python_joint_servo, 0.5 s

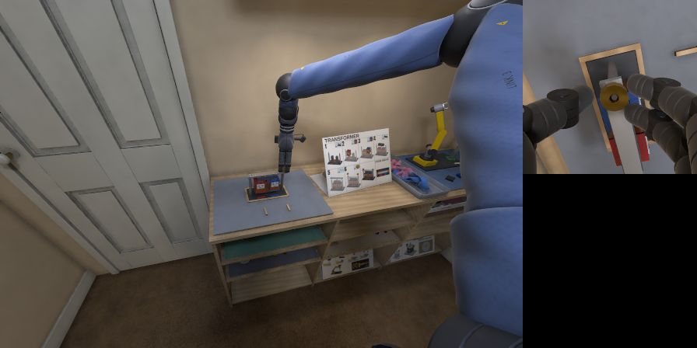R joints 125 35 -131 99 -67 24 -14, 804 -275 164, 0 0 -100, -96 29 0, 30, tips 0 -27 177, 15 25 178, -15 25 178. Torso joints 598. Camera 142 -24 629, 79 -17 -59, -21 -98 0
arm.servo_j([2.178, 0.609, -2.283, 1.729, -1.166, 0.427, -0.244])
arm.gripper.move(0.030)
arm.move_thumb(0.000, -0.027, 0.177)
arm.move_index(0.015, 0.025, 0.178)
arm.move_middle(-0.015, 0.025, 0.178)
torso.move(0.598)

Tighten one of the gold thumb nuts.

arm.servo_j([2.243, 0.554, -2.404, 1.744, -1.048, 0.472, -1.178])
arm.move_middle(-0.015, 0.025, 0.177)
torso.move(0.599)
